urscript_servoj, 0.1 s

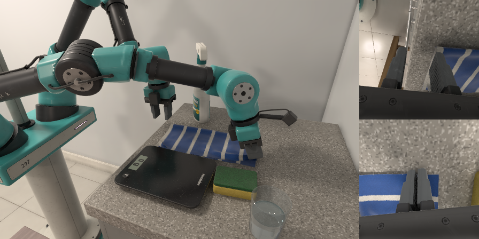R joints -15 75 36 -27 57 20, 901 -60 27, 32 2 -95, 7 -100 0, 2. L joints -23 40 111 -32 38 134, 588 64 48, 5 0 -100, 99 -10 5, 37. Camera 863 -576 390, -28 84 -47, 95 30 -4
servoj([-0.2666, 1.3118, 0.6334, -0.4650, 0.9976, 0.3507]) # right
rq_move(250) # right
servoj([-0.3968, 0.7067, 1.9372, -0.5619, 0.6708, 2.3380]) # left
rq_move(156) # left

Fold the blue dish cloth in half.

servoj([-0.2662, 1.3076, 0.6336, -0.4640, 1.0010, 0.3484]) # right
rq_move(255) # right
